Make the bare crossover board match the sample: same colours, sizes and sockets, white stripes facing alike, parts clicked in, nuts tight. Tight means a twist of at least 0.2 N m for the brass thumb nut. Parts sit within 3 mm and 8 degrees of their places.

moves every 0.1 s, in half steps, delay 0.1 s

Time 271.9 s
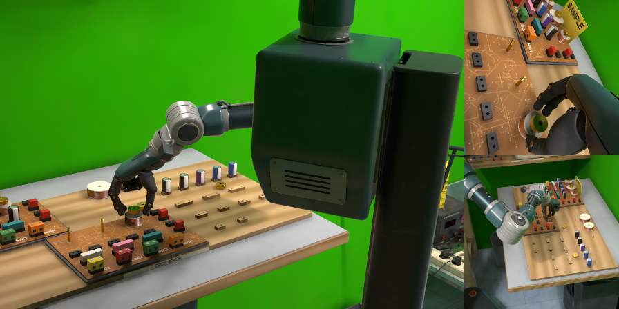C521 R453661584501600501400501503035t515521625i524572626m506572625r490541562l478540555e557601601

R502498501499424502500r500500502
R502498501497424501500r500500502l500500501
R501496496497418501500r500500502
R499496496498406499500l500501501
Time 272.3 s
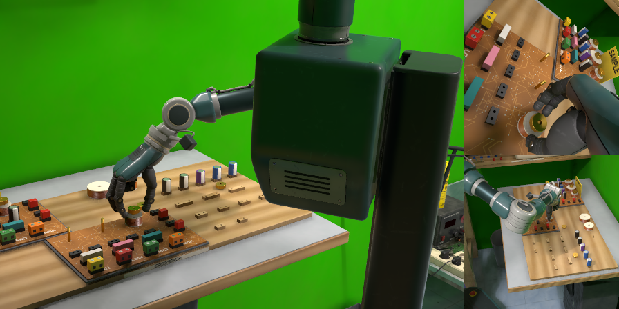C521 R454661585501600501413501450035t515522625i524572626m506572625r490541564l479538558e552593605

R499498496500396500500
R499498496500392500500l500501501
R501498496500392500500
R501498496501392498500
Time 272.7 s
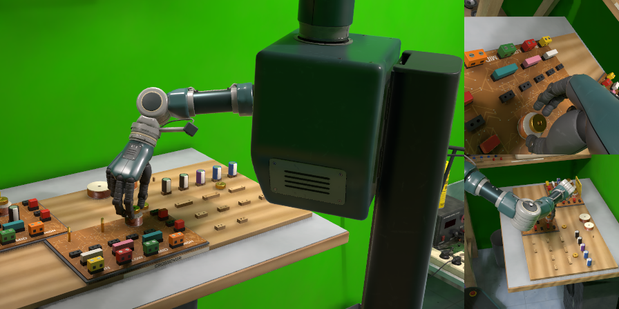C521 R453660585499600500465500406035t515522625i524572626m506572625r490541566l479539559e538600603

R501498496501402498500e408500479
R501498498503420499500
R502498501503444499500
R503500499503472499500
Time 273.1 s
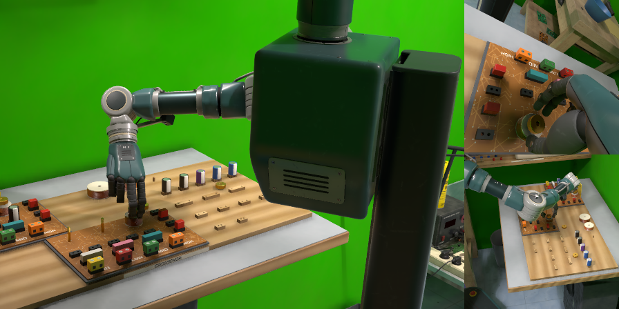C521 R453660585499600499532500405035t515522625i524572626m506572625r490541566l479539559e521601599

hold
hold
hold
R501498496500504500500t500506500i500494500m500495500
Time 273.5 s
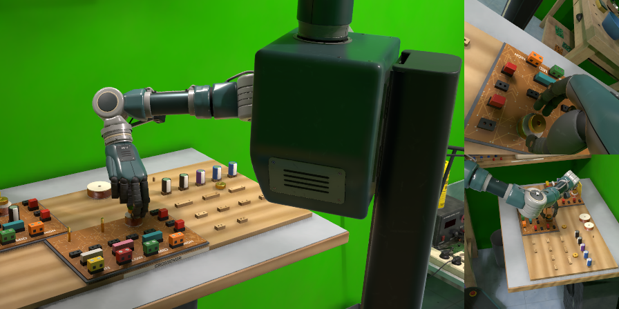C521 R453660585500600500543500410035t515522625i524572626m506572625r490541566l479539559e518600598

R503498497500508500500
R503498499500508500500t500506500i500494500m500495500
R503498499500506500500t500501500i499493500m500495500
R501498496500504500500i500494500m500495500
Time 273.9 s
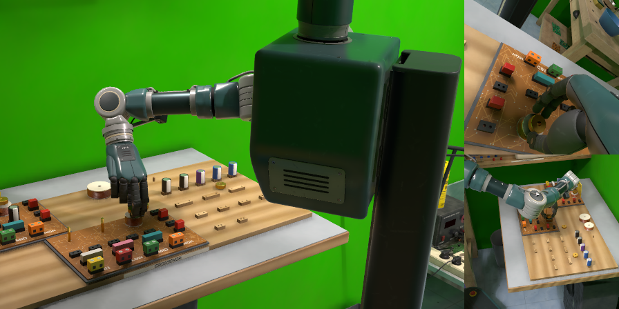C521 R453660585500600500540500408025t515527625i524566626m506567625r490541566l479539559e519601598

R501498496500506500500i500493500m500495500
R501498496500508500500i500499500m500494500
R501500498500510500500t500503499i499497499m500499499
R501500498502522501500t501511498i499494498m500497498r500500499l500500499
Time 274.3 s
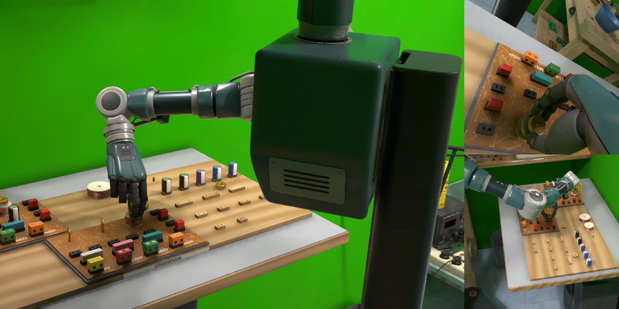C521 R453660585500600500536500407021t515525625i524561626m506562626r490541566l479539559e520601598

R501500498502540501500t502517496i498491497m499494497r500500497l500500497
R501498498500560500500t502515496l501500497
R501498498500578500500i498491497r500500497
R501498498500594500500t503515496r500500497l501501498e584486521
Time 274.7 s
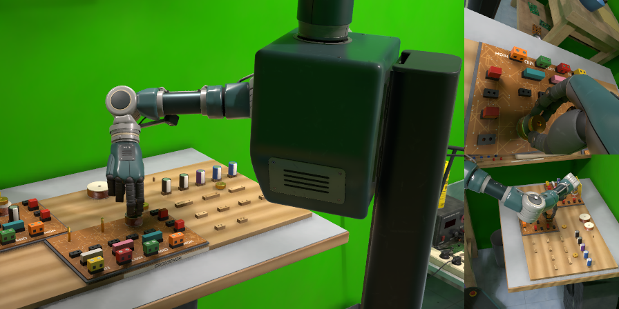C521 R453660585500600500510500401018t514528624i524561626m506562625r490541563l479539557e526601600

R501498498499604502500t503515496i498490497m500493497l501501498
R503498499501608503500t503517495i498489497m500492497r500500497l500500498
R503498499501608503500t503519494i498488496m500491496r500500497l500500498
R503500499499598502500l500500498
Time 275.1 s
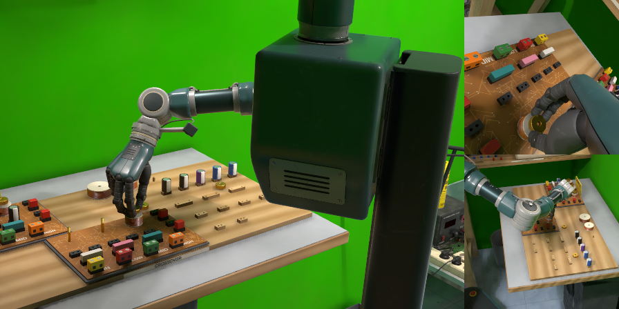C521 R453660585501600500443501418018t514529624i524561626m506562625r490541560l479540555e544597604

R503500499499588502500r500501497l500501498
R501500496502582501500l500501498e537500495
R501500496502580501500e533536481
R501500496500580500500t505519495r499501499l500501499e528570465
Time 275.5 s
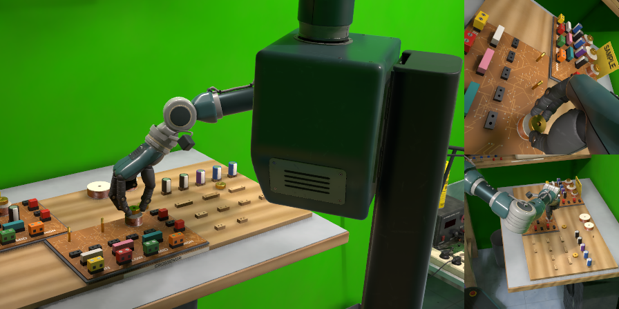C521 R453660585500600500405500469017t513529624i525560626m506562625r491541557l479541552e554593605

R501500496500588500500e517588453
R503500497503600499500
R503500497503608499500
R503500499503610499500
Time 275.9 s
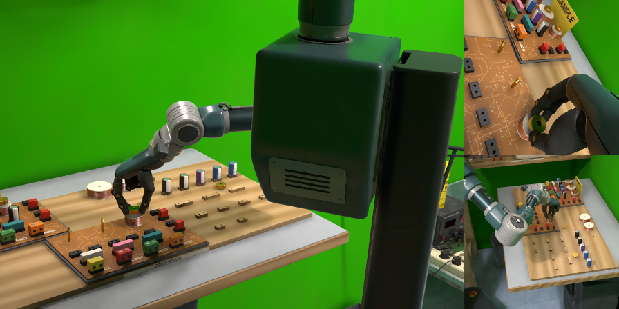C521 R453660585500600499404500530017t513529624i525560626m506562625r490542556l478542551e558609596

R503500499503610499500
R503500499503610499500
R501500496503600499500
R501500496501580498500
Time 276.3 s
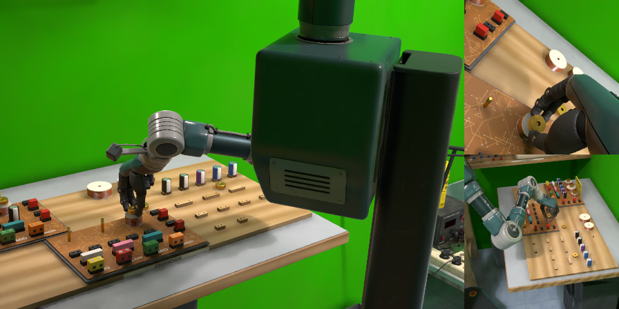C521 R453660585499600500452500588017t514529625i525560626m506561625r490542556l478542551e546627582

R503500497501550498500
R503500497501522496500
hold
R501500496501502498500
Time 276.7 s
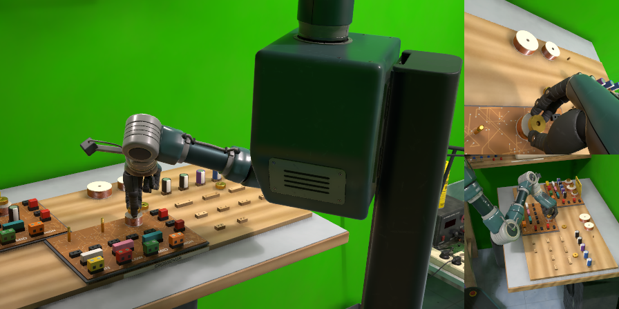C521 R453660585499600500489500599017t515529625i525561626m506561625r490542556l478542551e536633574

hold
Rt504518495m500492497r500501500
R501500496500496500500t502509498i499494498m500496499
R501500496500490500500t500499500i500501500m499500500r500499500
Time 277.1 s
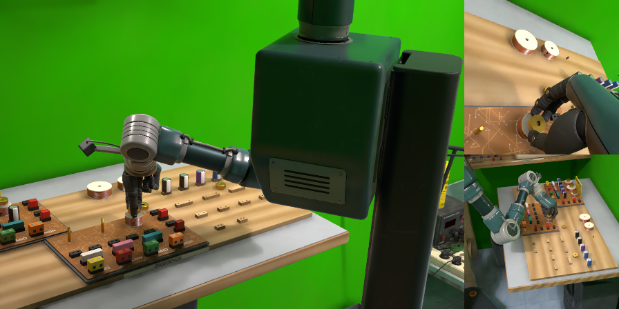C521 R453660585500600500490500600017t515529625i525561626m506561625r490542556l478542551e536633574

R501498496500476500500m500501500r500499500
R501498496500458500500t500498500i500501500m500502500e537476535
R501498498500434500500t500498500i500501500m501502500
R501500498500410500500t500497500i500503500m500503500
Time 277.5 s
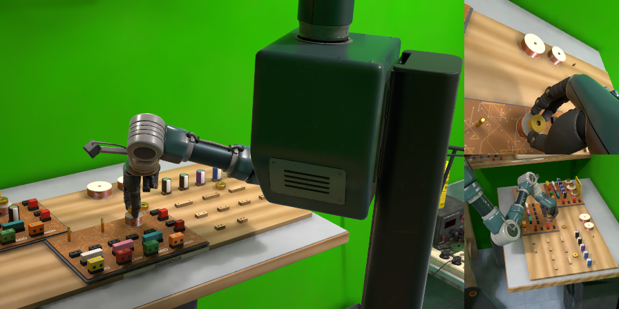C521 R453660585500600500474500597021t515527625i525563626m506563625r490542556l478542551e540631577

R501498498500398500500t500493500i500511499m500509500r500499502l501498502
R501496496499394502500t500495500i499509499m500507500r500499506l500498505
R501496498499394502500t500498500l500499504e555402570
R501498498499392502500i499501500l500499503
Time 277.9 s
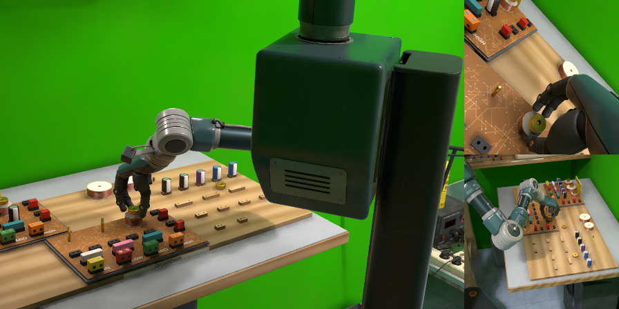C521 R453660585501600500419500559035t515521625i525571626m506571625r490541559l479540553e554618590

R499496497499398502500r500500502l500500502
R499496497497408501500i500499500r500500502e491410548
R498496499497416501500r500500502l501500502e476418543
R499494504499422502500r500500502l501500502e470446528
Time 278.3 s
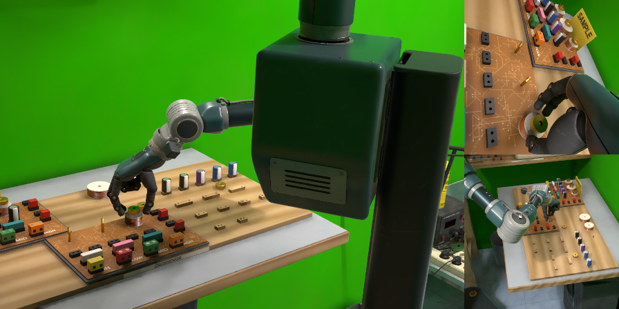C521 R453661584501600501400501491035t515522625i524572625m506571625r490540563l478539557e557600601

R500496500499422502500r500500502
R501496498499418502500r500500502l500500502
R501498496498406499500
R499498496498398499500
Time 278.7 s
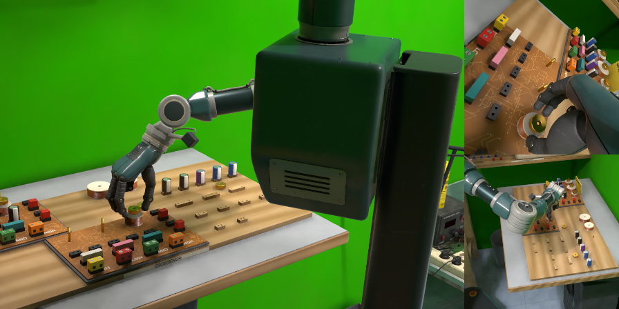C521 R453660585500600501420501439035t515522625i524572625m506571625r490540565l479539559e550595605

R499498496500394500500
R501498496500392500500
R501498496501392498500
R501498496501400498500
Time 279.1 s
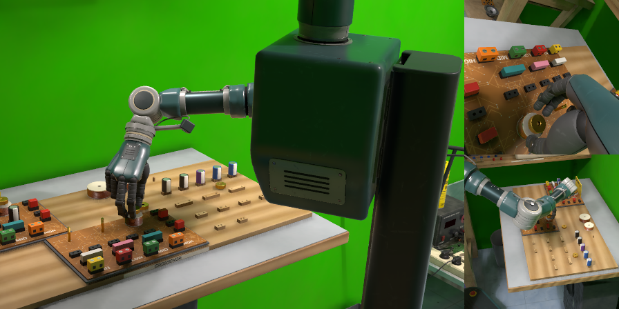C521 R453660585499600500481500402035t515522625i524572625m506571625r490540566l479539560e534601602

R501498498503416499500e424494482
R503498499503440499500
R503498499503470499500
R503498499
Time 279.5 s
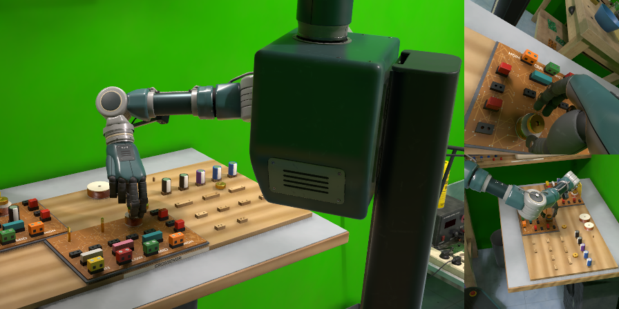C521 R453660585499600500540500408035t515522625i524572625m506571625r490540566l479539560e519601598

hold
hold
R501500498500504500500t500506500i500496500m500495500
R503500499500506500500i500495500
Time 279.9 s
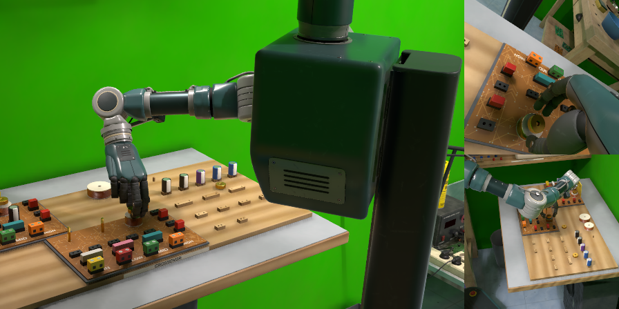C521 R453660585500600500543500410035t515522625i524572625m506571625r490540566l479539560e518601598

R503500499500508500500t500506500i500495500m500495500
R503498497500506500500t500506500i500495500m500495500
R501498496500506500500t500501500i500495500m500495500
R501498496500506500500i500495500m500495500
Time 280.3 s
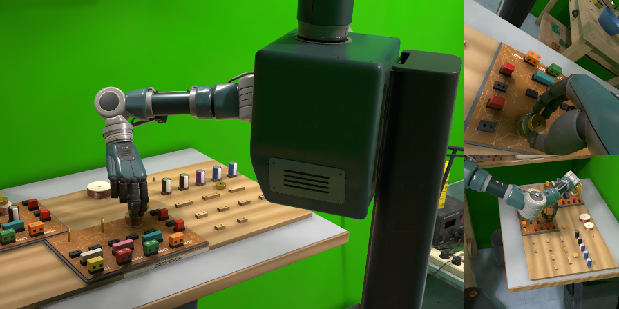C521 R453660585500600500539500408023t515527625i524566625m506565626r490540566l479539560e519601598

R501500496500506500500i500495500m500499499
R501500498500510500500t501508498i499499499m500498498
R501500498502524501500t502516496i499496498m500495497r500500498l500500498
R501500498502540501500t502520494i498494497m500492497r500500497l501500497
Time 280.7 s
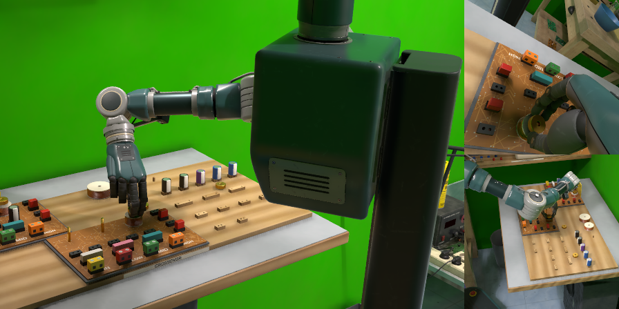C521 R453660585500600500534500406021t515527625i524562626m506563625r490540566l479539560e520601598

R503498497500560500500t501515496i499494498m500494498
R501498496499578502500t502514496r500500497l501501497
R501498496499594502500t502515496i499494499m500493498r500500497e584490519
R501498496500604500500t503517495i499493498m500492497l500500498
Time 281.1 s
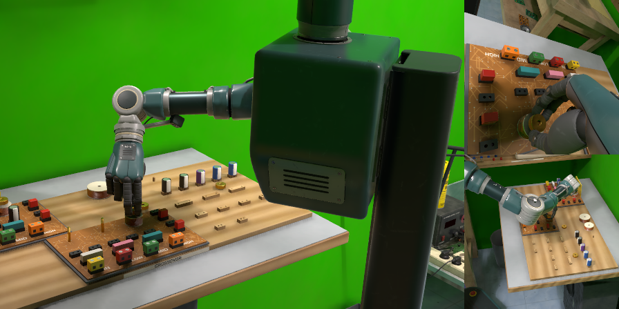C521 R453660585500600500495500400018t514530624i524563625m506563625r490540563l479540557e530602601

R501498498500608500500t503518495r500500497l500500498
R501500498499608502500t504520494i498492497m499491496l500500498
R501500498501598503500r500501497l500501498
R501500496501588503500t504519494m499491497r500501497l500501498
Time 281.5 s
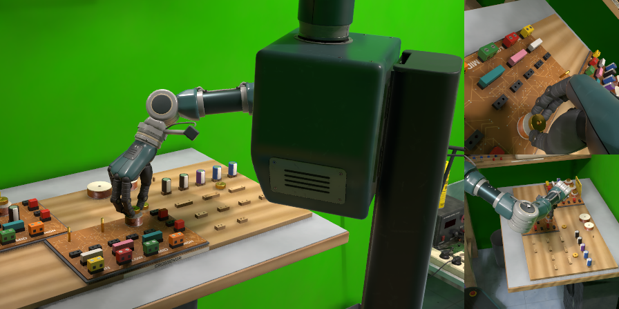C521 R453660585501600500429501430018t514530624i524562625m506563625r490540560l479540554e548597604

R499500496500582500500l500501498e537498497
R499500496499582502500e534536480
R499500496499582502500r499501499l500501499e529576461
R501500496500592500500e517594449
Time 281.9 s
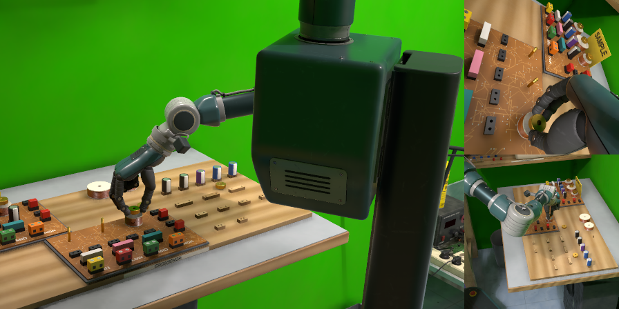C521 R453660585500600500402500482018t514530624i524562625m506562625r490541557l478541551e556596603

R499500497500602500500
R499500497502610501500
R499500497502610501500
R498500499501612498500
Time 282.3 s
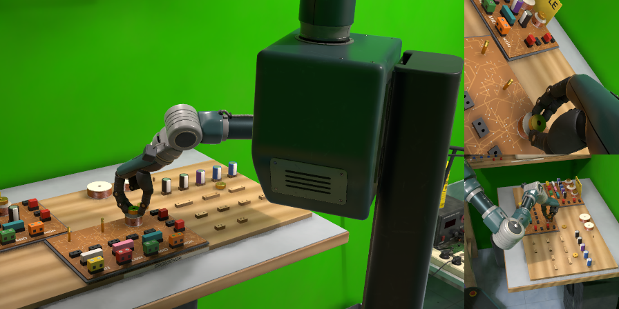C521 R453660585499600500413499549017t514530624i524562625m506562625r490542556l478542551e556615592

R500500500501610498500
R501500498501596498500
R501500498501576498500
R501500498501548498500
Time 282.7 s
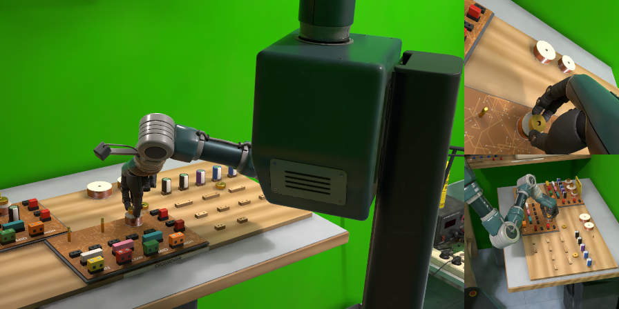C521 R453660585499600500469499595017t514529624i524562625m506562625r490542556l478542551e542632577

R501498498501522498500
hold
hold
R501500498501494498500t502513497i499495499m500495498r500501500
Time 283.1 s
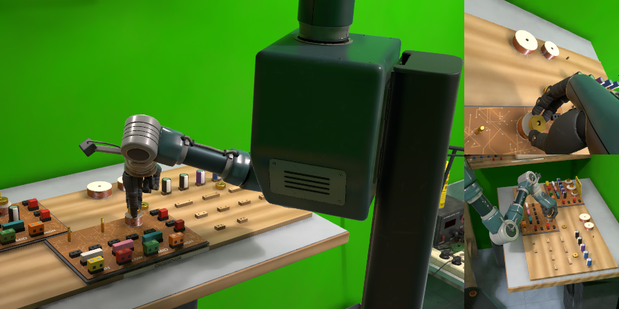C521 R453660585499600500490499600017t514529624i524562625m506562625r490542556l478542551e536635572

R499500497501484498500t500503500i500499500m500499500r500501500
R499500497499466497500t500499500i500501500m500501500r500499500e526480530
R501500498499448497500t500499500i500502500m500502500r500499500
R501500498501424498500t500499500i500502500m500502500
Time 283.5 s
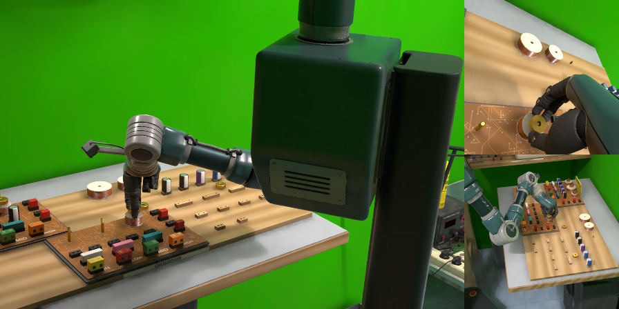C521 R453660585499600501479499598020t513528625i524563625m505562625r490542556l478542551e538633575

R501500496501404498500t500499499i500503500m500503500
R503500497500394500500t500495499i500507500m500507500r500499502l500499501
R503498497498392499500t501494499m500507500l501498505
R504498495498392499500t501496500m501505500r500499506l500499503
